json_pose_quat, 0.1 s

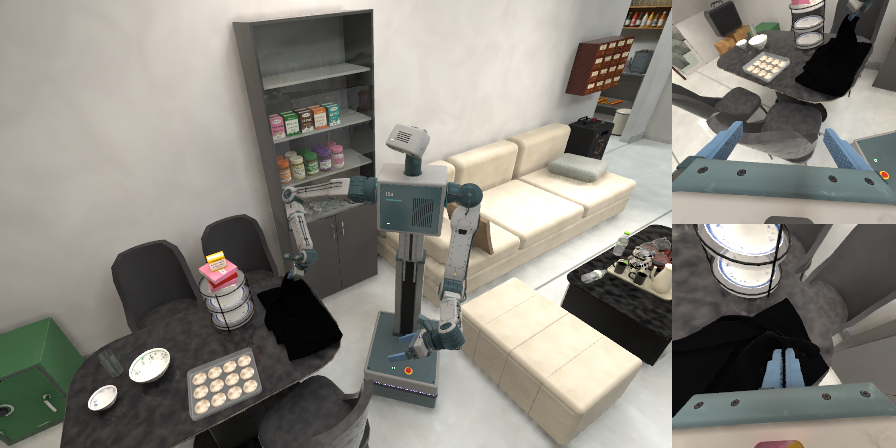R 251 -592 966, -7 -62 -78, -92 -26 29, 4. L 665 27 1100, 1 -83 -56, -94 19 -29, 110. Camera 1448 114 2162, -79 -28 -55, -28 96 -8
{"right": {"position": [0.251, -0.592, 0.966], "rotation": [0.293, 0.778, -0.533, 0.158], "gripper": 0.004}, "left": {"position": [0.665, 0.027, 1.100], "rotation": [0.265, 0.507, -0.724, 0.384], "gripper": 0.110}}

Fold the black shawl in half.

{"right": {"position": [0.290, -0.607, 0.981], "rotation": [0.281, 0.750, -0.570, 0.181], "gripper": 0.001}, "left": {"position": [0.665, 0.027, 1.099], "rotation": [0.265, 0.507, -0.724, 0.385]}}
